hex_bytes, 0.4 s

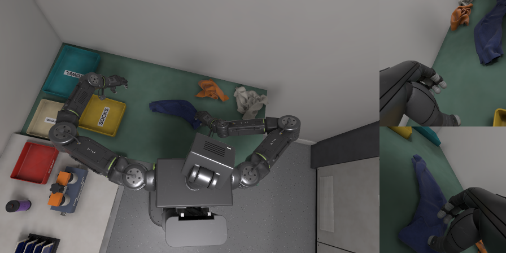R 180 1144 398, -13 98 14, -64 -19 74, 30, tips 13 18 104, 18 61 105, 4 61 105, -11 61 102, -23 63 92. L -255 1081 542, 7 100 5, -83 9 -55, 45, tips 13 -10 104, 18 -68 105, 3 -68 105, -10 -68 102, -23 -70 92. Base. Camera 1213, 10 95 30, 99 -11 0

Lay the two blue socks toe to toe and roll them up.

7E274D8C16D37EC7EC9E68008008008008008008008008008008008008008008008067FD7FC800800800701800800800800800800800800800800800800800800800800800800
